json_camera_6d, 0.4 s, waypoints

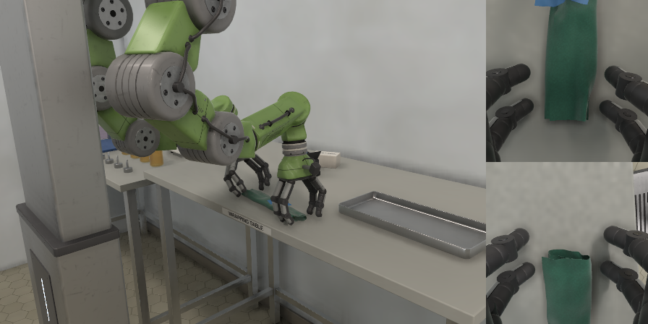R 141 128 1084, 11 98 15, -88 16 -44, 66, tips 18 -41 146, 18 41 146, -18 41 147, -18 -41 146. L 26 72 1279, 36 90 -24, -83 18 -53, 66, tips 19 41 147, 18 -41 147, -18 -41 147, -18 41 147. Base. Camera 1321, -4 -96 -27
{"right": {"position": [0.141, 0.128, 1.084], "rotation": [0.461, 0.086, -0.883, -0.881, 0.163, -0.445], "gripper": 0.066, "thumb": [0.018, -0.041, 0.146], "index": [0.018, 0.041, 0.146], "middle": [-0.018, 0.041, 0.147], "ring": [-0.018, -0.041, 0.146]}, "left": {"position": [0.026, 0.072, 1.279], "rotation": [0.438, -0.392, -0.809, -0.826, 0.181, -0.534], "gripper": 0.066, "thumb": [0.019, 0.041, 0.147], "index": [0.018, -0.041, 0.147], "middle": [-0.018, -0.041, 0.147], "ring": [-0.018, 0.041, 0.147]}, "base": [0.000, 0.000, 0.000]}

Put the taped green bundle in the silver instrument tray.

{"right": {"position": [0.141, 0.130, 1.085], "rotation": [0.461, 0.087, -0.883, -0.881, 0.163, -0.444], "gripper": 0.064, "thumb": [0.018, -0.039, 0.146], "index": [0.018, 0.038, 0.146], "middle": [-0.018, 0.038, 0.147], "ring": [-0.018, -0.038, 0.146]}, "left": {"position": [0.026, 0.073, 1.280], "rotation": [0.441, -0.392, -0.807, -0.823, 0.181, -0.538], "gripper": 0.064, "thumb": [0.019, 0.039, 0.147], "index": [0.018, -0.038, 0.147], "middle": [-0.018, -0.039, 0.147], "ring": [-0.018, 0.039, 0.147]}, "base": [0.000, 0.000, 0.000]}
